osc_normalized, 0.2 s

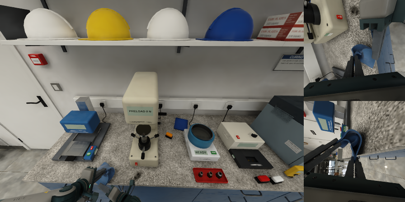R 348 321 878, 38 87 -31, -13 -29 -95, 5. L 405 313 947, 66 -8 -75, -74 9 -66, 5. Camera 141 6 1658, 83 2 -56, 3 -100 0

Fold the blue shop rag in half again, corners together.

[0.000, 0.000, 0.000, 0.000, 0.000, 0.000, 1.00, -0.034, 0.004, -0.027, -0.001, -0.038, -0.001, 1.00]
